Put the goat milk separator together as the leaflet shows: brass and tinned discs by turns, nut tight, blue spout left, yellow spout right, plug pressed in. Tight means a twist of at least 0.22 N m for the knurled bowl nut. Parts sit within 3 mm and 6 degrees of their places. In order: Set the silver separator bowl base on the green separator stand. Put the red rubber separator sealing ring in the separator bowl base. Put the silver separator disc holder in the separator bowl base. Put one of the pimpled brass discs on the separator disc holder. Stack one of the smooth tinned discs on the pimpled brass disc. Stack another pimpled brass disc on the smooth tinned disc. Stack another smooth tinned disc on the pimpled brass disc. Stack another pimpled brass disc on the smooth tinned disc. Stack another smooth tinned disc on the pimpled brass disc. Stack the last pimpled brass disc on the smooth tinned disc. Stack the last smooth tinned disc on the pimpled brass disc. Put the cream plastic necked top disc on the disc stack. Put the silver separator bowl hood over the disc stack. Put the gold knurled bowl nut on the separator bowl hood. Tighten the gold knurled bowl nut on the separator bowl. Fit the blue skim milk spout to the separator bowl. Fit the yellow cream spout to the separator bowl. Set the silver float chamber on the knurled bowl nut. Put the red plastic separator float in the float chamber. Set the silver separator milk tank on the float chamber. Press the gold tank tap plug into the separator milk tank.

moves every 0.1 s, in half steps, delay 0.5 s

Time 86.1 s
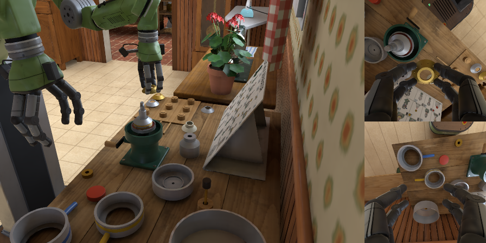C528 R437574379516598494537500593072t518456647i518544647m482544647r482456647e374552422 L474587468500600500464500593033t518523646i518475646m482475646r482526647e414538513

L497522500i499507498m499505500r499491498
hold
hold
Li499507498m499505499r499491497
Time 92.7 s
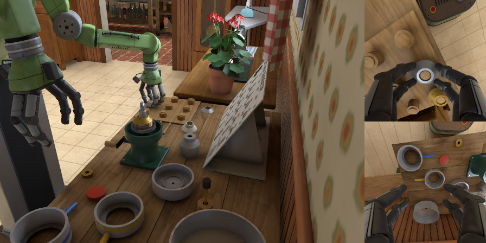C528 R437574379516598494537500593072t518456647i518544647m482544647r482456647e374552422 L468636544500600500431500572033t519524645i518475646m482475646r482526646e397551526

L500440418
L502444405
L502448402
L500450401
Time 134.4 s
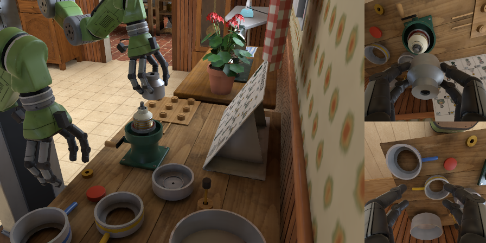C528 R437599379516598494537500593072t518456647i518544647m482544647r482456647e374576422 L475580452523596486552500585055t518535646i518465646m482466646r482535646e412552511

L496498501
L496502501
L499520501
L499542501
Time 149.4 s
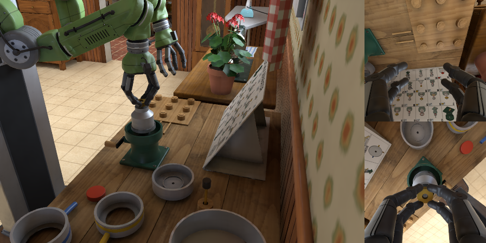C528 R470591451500600500403500477006t519489645i518511645m482512645r482488645e396549442 L494590520531594485543500590070t519543646i518457646m482457646r482542646e403560526

R497498500500612500500
R497496500500612500500
R496496498500612500500
R496498498500612500500
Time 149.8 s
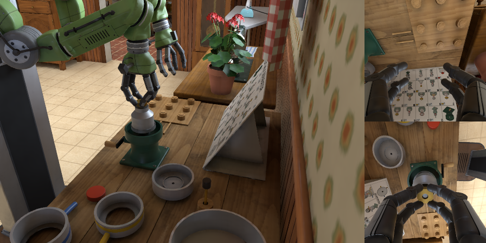C528 R470591451500600500417500555006t519489645i518511645m482512645r482488645e396549442 L494590520531594485543500590070t519543646i518457646m482457646r482542646e403560526

R496498498500612500500
R497496500500612500500
R497498500500612500500
R496498498500612500500
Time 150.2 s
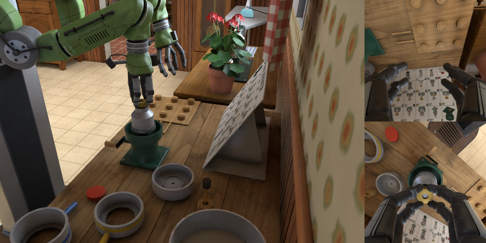C528 R470591451500600500494500600006t519489645i518511645m482512645r482489645e396549442 L494590520531594485543500590070t519543646i518457646m482457646r482542646e403560526

R497496497501612499500
R497496497501612499500
R497498500500612500500
R497498500500612500500
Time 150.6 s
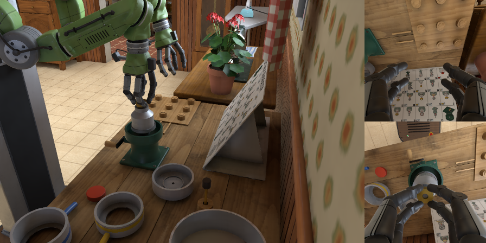C528 R470592451500600500562500579006t519489645i518511645m482512645r482489645e396549442 L494590520531594485543500590070t519543646i518457646m482457646r482542646e403560526

R496496498500610500500
R496496498500596500500
R499498499500576500500
R497498500499544499500
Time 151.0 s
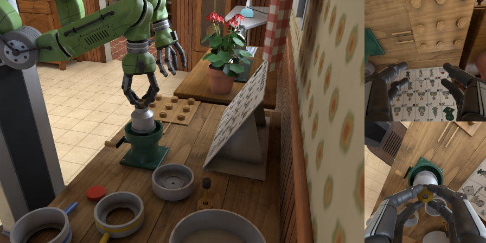C528 R470592451500600500600500508006t519489645i518511645m482512645r482489645e396549442 L494590520531594485543500590070t519543646i518457646m482457646r482542646e403560526

R496496498499516499500
hold
hold
Rt499507497
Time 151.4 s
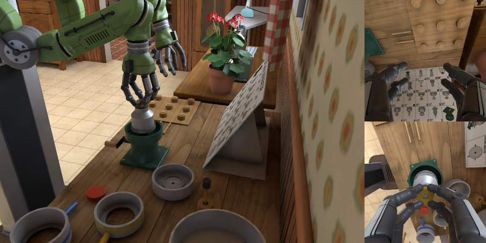C528 R471592451500600500581500442006t519489645i518511645m482512645r482488645e397549442 L494590520531594485543500590070t519543646i518457646m482457646r482542646e403560526

Rt499502498i500494497m500493497r500507497
Rt499495500i500503500m500503500r500497500
Rt499490501i500510501m500509501r500491501
Rt499489502i500511502m500510502r500490502
Rt500491501i500510501m500510501r500490501
Rt500497501i500506501m500504501r500496501
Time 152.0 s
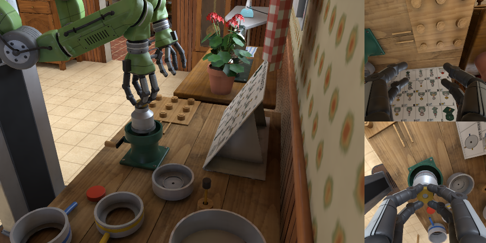C528 R470592451500600500577500436007t519489645i518512645m482512645r482488645e396549442 L494590520531594485543500590070t519543646i518457646m482457646r482542646e403560526

Ri500501500m500501500r500499500
R499500499500496500500t500501500i500499500
R497500500500470500500i500498500
R497498500500438500500
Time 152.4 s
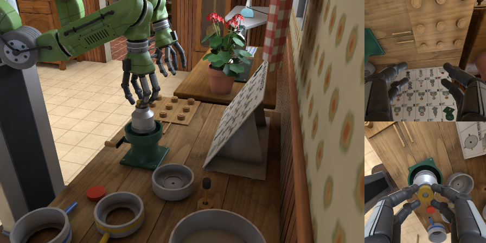C528 R470591451500600500577500436030t518477647i518523646m482522647r482478647e396549442 L494590520531594485543500590070t519543646i518457646m482457646r482542646e403560526

R497498500500408500500
R496498498500390500500
R496500498501382501500
R497500497501382501500
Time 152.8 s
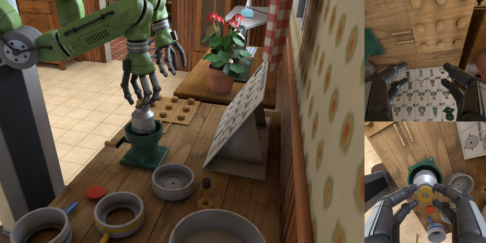C528 R470591451500600499583500444029t518478647i518523647m482523647r482477647e396549442 L494590520531594485543500590070t519543646i518457646m482457646r482542646e403560526

R499498499500382500500
R497498500500382500500
R497498500500380500500
R497500500500380500500
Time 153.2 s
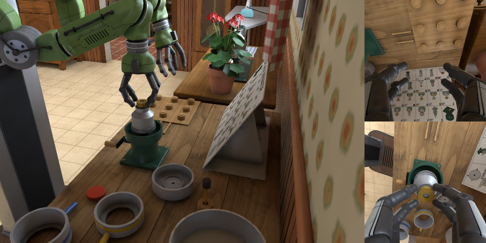C528 R470591451500600500596500526028t518478647i518522647m482523647r482477647e396549442 L494590520531594485543500590070t519543646i518457646m482457646r482542646e403560526

R497498500500380500500
R497498500500382500500
R497498500500382500500
R496500498500382500500
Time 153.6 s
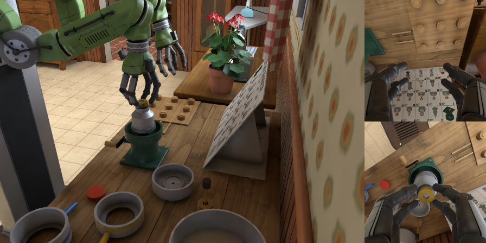C528 R470591451500600500552500586028t518478647i518522647m482523647r482477647e396549442 L494590520531594485543500590070t519543646i518457646m482457646r482542646e403560526

R499498499500382500500
R499498499500380500500
R497498500500380500500e503506500
R496498498500382500500 Le503500500
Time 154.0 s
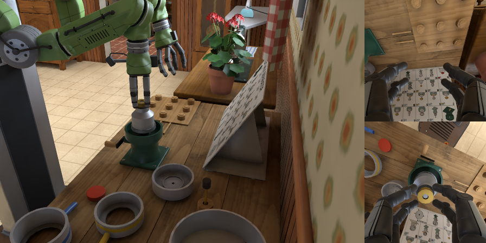C528 R470591451500600500467500594028t518478647i518522647m482523647r482477647e396549442 L494590520531594485543500590070t519543646i518457646m482457646r482542646e403560526

R497498500500382500500e501504499
R499498499501382499500 Le500494500
R496500498501380499500e501504499
R499496499500380500500 Le500494500
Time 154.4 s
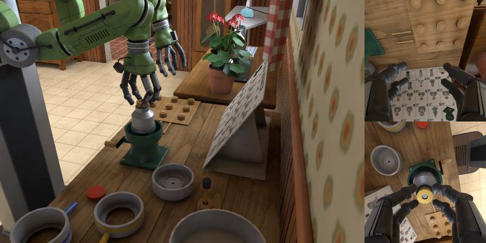C528 R470591451500600500406500535028t518478647i518522647m482523647r482477647e397549442 L494590520531594485543500590070t519543646i518457646m482457646r482542646e403560526

R496500498500382500500e503504500
R497496500500382500500 Le500494500
R496500498500382500500e500506500
R499498499501384499500 Le500494500
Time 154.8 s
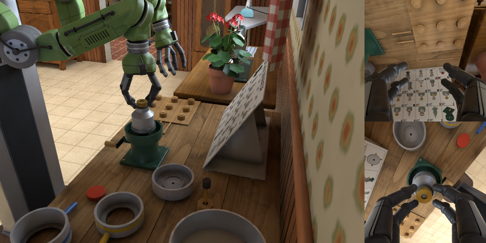C528 R470592451500600500419500441028t518478647i518522647m482523647r482477647e396549442 L494591520531594485543500590070t519543646i518457646m482457646r482542646e403560526

R496502498500398500500e501506499
R499496499500420500500 Le500494500
R497500500500454500500e503506500
R499496499501482499500 Le500494500
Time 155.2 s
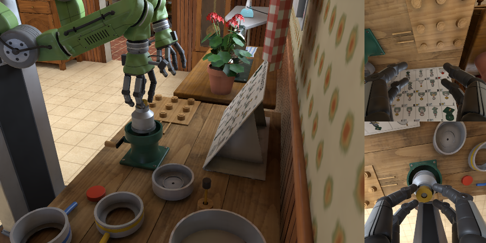C528 R470591451500600500482500402028t518478647i518522647m482523647r482477647e396548442 L494590520531594485543500590070t519543646i518457646m482457646r482542646e403560526

Re500506500
Le500494500
hold
hold
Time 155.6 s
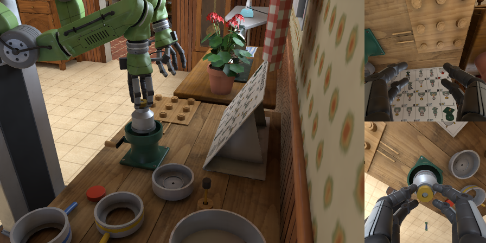C528 R471591451500600500539500408028t518478647i518522647m482523647r482477647e396549442 L494590520531594485543500590070t519543646i518457646m482457646r482542646e403560526

hold
hold
Rt500506500i500495500m500494500r500506500
Rt500510500i500490500m500489500
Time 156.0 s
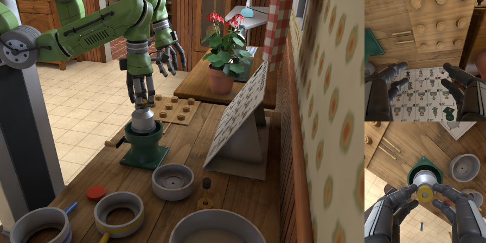C528 R471591451500600500541500409028t518478647i518522647m482523647r482477647e396548442 L494590520531594485543500590070t519543646i518457646m482457646r482542646e403560526

Rt500505500i500495500m500495500r500506500
Rt500500499i500495500m500494500r500506500
Rt500503499i500497499m500497499r500504499
Rt500509497i500491496m500491496r500509496
Rt500513496i500486494m500486494r500513494
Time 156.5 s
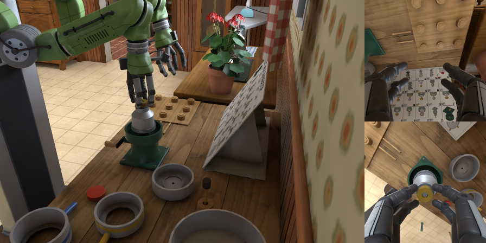C528 R470591451500600500541500409020t518482647i518518647m482518647r482481647e396548442 L494590520531594485543500590070t519543646i518457646m482457646r482542646e403560526

Rt500509497i500489496m500491496r500508496
R497498500500518500500
R497498500500548500500m500492497
R497498500500578500500
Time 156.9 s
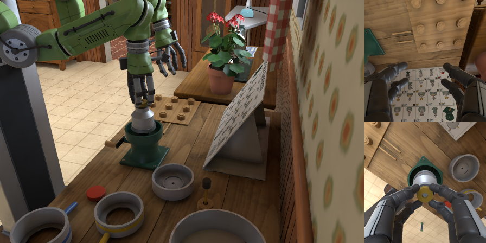C528 R470591451500600500541500409015t518484647i518515646m482513646r482487646e396548442 L494590520531594485543500590070t519543646i518457646m482457646r482542646e403560526

R496498498500602500500
R496498498500614500500t499508497i500489496m500491497r500508497
R497498500500618500500t499510496i500488495m500489495r500510496
R497498500500618500500t499511495i500486494m500488494r500512495
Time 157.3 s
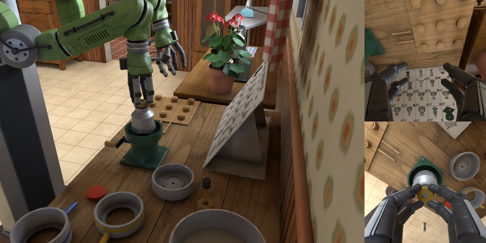C528 R470592451500600500519500402011t519486646i518513646m482511645r482489645e396549442 L494590520531594485543500590070t519543646i518457646m482457646r482542646e403560526

R496498498499618499500
R497498497500618500500
R499498499500620500500
R499498499500620500500
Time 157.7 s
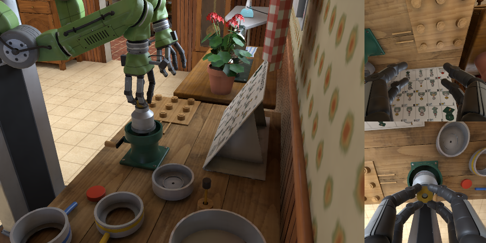C528 R470592451500600500449500414010t519486646i518512646m482510645r482488645e396549442 L494590520531594485543500590070t519543646i518457646m482457646r482542646e403560526

R496498498500618500500
R496498498500618500500
R497498497500620500500
R497498497500620500500
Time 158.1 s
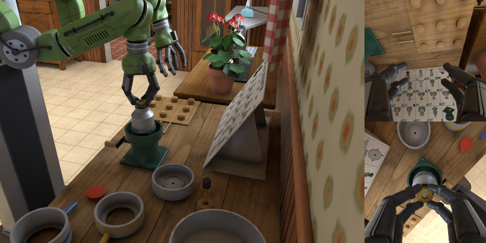C528 R471592451500600500400500495009t519487646i518512646m482510645r482489645e396549442 L494590520531594485543500590070t519543646i518457646m482457646r482542646e403560526

R496498498500618500500
R496498498500618500500
R496498498500618500500
R496498498500620500500
